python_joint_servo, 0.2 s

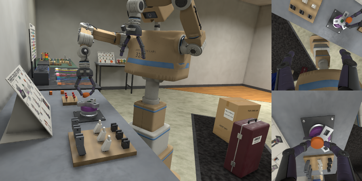R joints 101 24 -113 88 -60 11 11, 453 -169 134, 7 20 -98, -82 57 5, 32, tips 0 -23 145, 0 25 146. L joints 139 -1 -105 87 -78 49 -94, 341 62 374, 0 0 -100, 0 -100 0, 126, tips 0 75 146, 0 -74 147. Torso joints 555. Base. Camera 1092 655 422, -78 -57 -24, -61 79 8
right.servo_j([1.768, 0.418, -1.968, 1.537, -1.040, 0.195, 0.195])
right.gripper.move(0.032)
right.move_thumb(0.000, -0.023, 0.145)
right.move_index(0.000, 0.025, 0.146)
left.servo_j([2.433, -0.015, -1.837, 1.514, -1.354, 0.864, -1.634])
left.gripper.move(0.126)
left.move_thumb(0.000, 0.075, 0.146)
left.move_index(0.000, -0.074, 0.147)
torso.move(0.555)
base.move(0.000, 0.000, 0.000)

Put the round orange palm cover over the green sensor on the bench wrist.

right.servo_j([1.739, 0.382, -1.960, 1.563, -0.989, 0.124, 0.159])
right.gripper.move(0.018)
right.move_thumb(0.000, 0.004, 0.132)
right.move_index(0.000, -0.017, 0.125)
